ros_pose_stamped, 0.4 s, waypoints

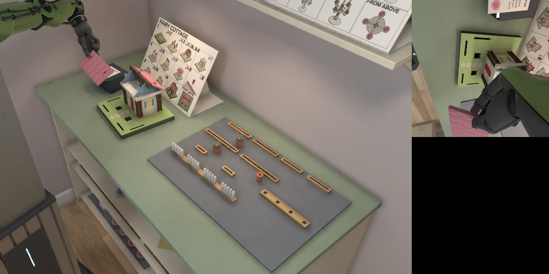R 213 -605 1093, -78 60 -18, -20 -50 -84, 1, tips 14 39 125, 24 54 126, 6 55 125, -10 43 56. Base. Camera -995 235 1859, 46 -61 -64, -79 -61 1
pose: {position: {x: 0.2128, y: -0.6053, z: 1.0931}, orientation: {x: -0.754, y: -0.141, z: 0.427, w: 0.478}}
gripper: {position: 0.0008}
thumb: {thumb_x: 0.0142, thumb_y: 0.0386, thumb_z: 0.1250}
index: {index_x: 0.0239, index_y: 0.0536, index_z: 0.1260}
middle: {middle_x: 0.0055, middle_y: 0.0553, middle_z: 0.1250}
ring: {ring_x: -0.0104, ring_y: 0.0433, ring_z: 0.0556}
base: {forward: 0.0000, left: 0.0000, turn_left: 0.000}

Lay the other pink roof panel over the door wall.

pose: {position: {x: 0.2127, y: -0.6058, z: 1.0929}, orientation: {x: -0.754, y: -0.141, z: 0.428, w: 0.478}}
gripper: {position: 0.0001}
thumb: {thumb_x: 0.0181, thumb_y: 0.0590, thumb_z: 0.1176}
index: {index_x: 0.0218, index_y: 0.0428, index_z: 0.1225}
middle: {middle_x: 0.0055, middle_y: 0.0464, middle_z: 0.1204}
ring: {ring_x: -0.0104, ring_y: 0.0434, ring_z: 0.0556}
base: {forward: 0.1235, left: -0.0114, turn_left: -0.191}
